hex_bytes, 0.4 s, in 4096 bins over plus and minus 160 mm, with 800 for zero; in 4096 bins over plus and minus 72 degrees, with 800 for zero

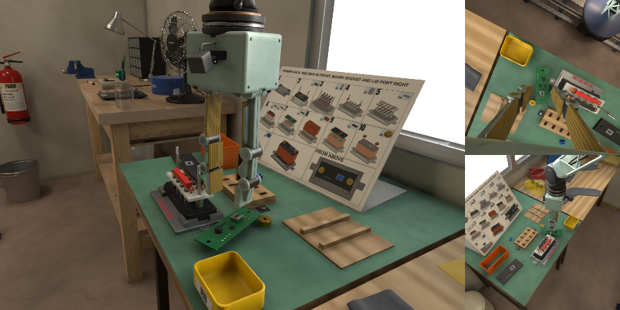R -2 224 472, -1 100 0, -73 -1 68, 55. Camera 325, 1 34 94, 100 -2 0

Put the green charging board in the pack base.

7F87FB9B68097FA762B03
